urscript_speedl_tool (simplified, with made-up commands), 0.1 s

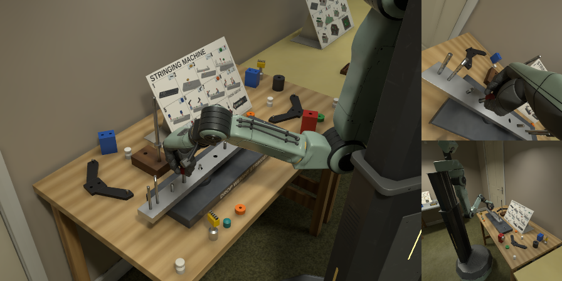R -72 762 902, 9 98 16, -75 -5 66, 10, tips 20 39 148, 32 67 151, 8 70 150, -13 52 67. Base. Camera 895, 0 59 81, 100 -1 0

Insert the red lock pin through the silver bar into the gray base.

speedl(in_tool([0.003, -0.005, 0.017, 0.00, 0.00, 0.00]), a=5)
rq_move(255)
set_thumb([0.000, 0.000, 0.000])
set_index([0.000, 0.000, 0.000])
set_middle([0.000, 0.000, 0.000])
set_ring([0.000, 0.000, 0.000])
set_base([0.000, 0.000, 0.00])
